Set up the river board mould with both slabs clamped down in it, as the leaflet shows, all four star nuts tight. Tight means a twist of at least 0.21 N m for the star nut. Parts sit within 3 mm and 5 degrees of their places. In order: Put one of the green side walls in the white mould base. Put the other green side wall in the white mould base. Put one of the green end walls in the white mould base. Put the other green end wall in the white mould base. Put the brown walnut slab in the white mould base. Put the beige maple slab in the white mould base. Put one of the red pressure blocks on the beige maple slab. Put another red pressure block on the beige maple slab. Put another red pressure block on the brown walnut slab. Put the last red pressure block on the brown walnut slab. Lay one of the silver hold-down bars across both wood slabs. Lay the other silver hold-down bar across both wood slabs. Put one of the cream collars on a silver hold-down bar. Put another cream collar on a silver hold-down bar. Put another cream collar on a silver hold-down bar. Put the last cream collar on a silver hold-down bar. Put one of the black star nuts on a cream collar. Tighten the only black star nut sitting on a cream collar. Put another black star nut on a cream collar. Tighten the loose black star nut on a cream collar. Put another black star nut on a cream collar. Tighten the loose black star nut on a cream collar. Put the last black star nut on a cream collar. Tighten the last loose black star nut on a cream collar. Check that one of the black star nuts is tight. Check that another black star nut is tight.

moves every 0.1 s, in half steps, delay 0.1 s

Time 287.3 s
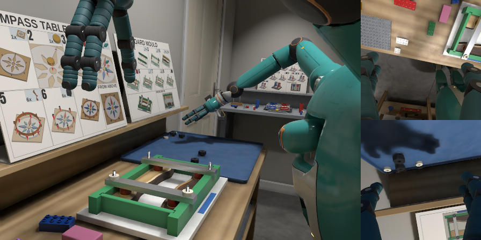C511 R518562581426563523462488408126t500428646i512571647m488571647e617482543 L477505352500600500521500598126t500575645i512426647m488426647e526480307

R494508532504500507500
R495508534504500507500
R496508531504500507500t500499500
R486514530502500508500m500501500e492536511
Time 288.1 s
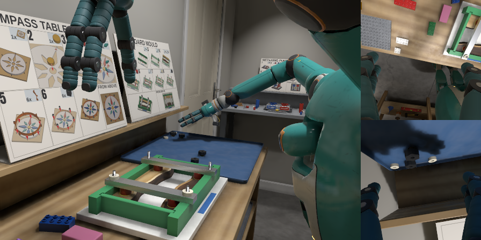C511 R512568594421556525462488408126t500424646i512574647m488575647e617499549 L477505351500600500521500598126t500575645i512426647m488426647e526481307

R461530511
R480516508
R491508505
R496504502
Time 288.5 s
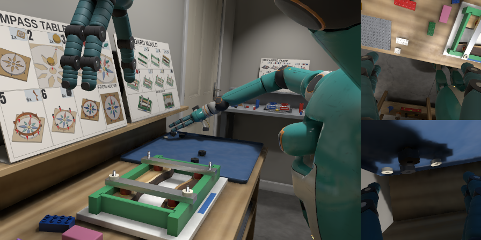C511 R503575596420555525463488408126t500424646i512574647m488575647e609509551 L476505352500600500521500598126t500575645i512426647m488426647e526481307

hold
hold
hold
R500500500
R496502500
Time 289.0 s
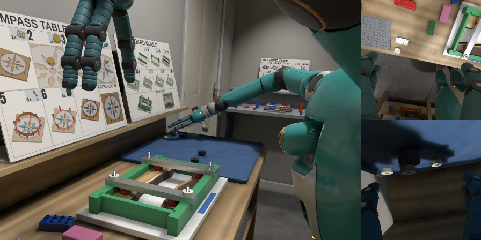C511 R503576597420555525463488408126t500424646i512574647m488575647e608510551 L477505352500600500521500598126t500575645i512426647m488426647e526481307

R491506500
R491506500
R491506500
R491506500
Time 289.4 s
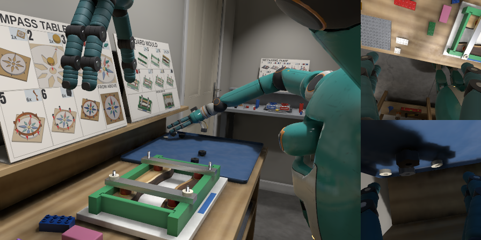C511 R501576597420555525463488408126t500424646i512574647m488575647e607511551 L477505352500600500521500598126t500575645i512426647m488426647e526481307

R491508500
R489506501
R489506501
R491506500
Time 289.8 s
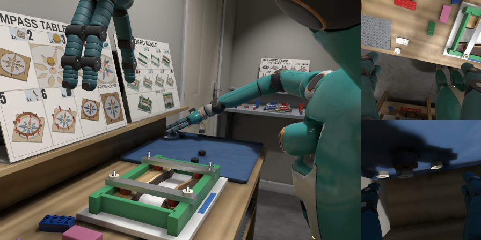C511 R499578597420555525463488408126t500424646i512574647m488575647e605512551 L477505352500600500521500598126t500575645i512426647m488426647e526481307

R493506499
R491504500
R489504501
R489506501
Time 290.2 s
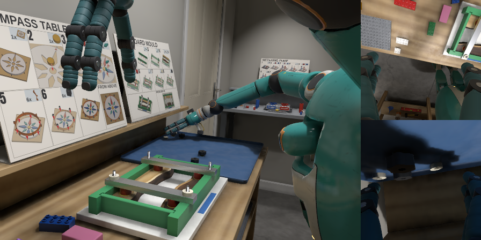C511 R497579597420555525463488408126t500424646i512574647m488575647e603514551 L477505352500600500521500598126t500575645i512426647m488426647e526481307

R491506500
R491506500501500497500
R490506503
R490506503500500500500
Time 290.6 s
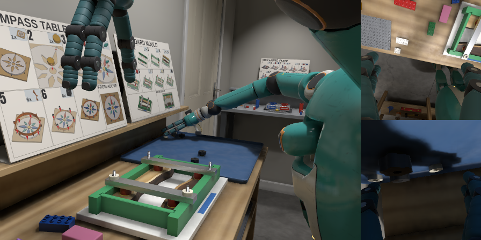C511 R495580597421556525463489408126t500424646i512574647m488575647e600515550 L477505352500600500521500598126t500575645i512426647m488426647e526481307

R490506503
R493504504
R495504503
R498504501
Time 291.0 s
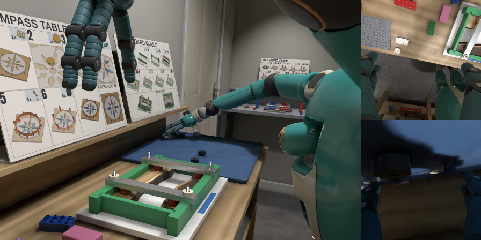C511 R493581598421556525463489408126t500424646i512574647m488575647e598517550 L477505352500600500521500598126t500575645i512426647m488426647e526481307

R500504500
Rt500501500
R499504498
hold
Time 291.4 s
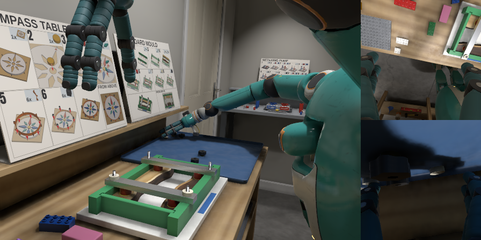C511 R492582598421556525463489408126t500424646i512574647m488575647e598518550 L477505352500600500521500598126t500575645i512426647m488426647e526481307

R500500500500500500500
hold
hold
hold
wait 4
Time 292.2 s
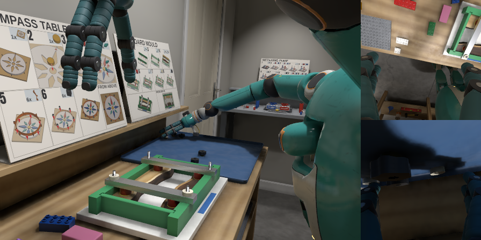C511 R492582598421556526463490408126t500425645i512574647m488575647e598518550 L477505352500600500521500598126t500575645i512426647m488426647e526481307

R499502498
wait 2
R500502500
R502502499
R504502495
R508502494t500501501
R511502495
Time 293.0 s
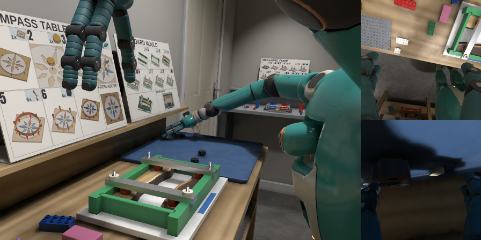C511 R493582597421556526463490408126t500425645i512574647m488575647e598517550 L477505352500600500521500598126t500575645i512426647m488426647e526481307

R511504495
R510502493
R511502495
R511504495t500501500
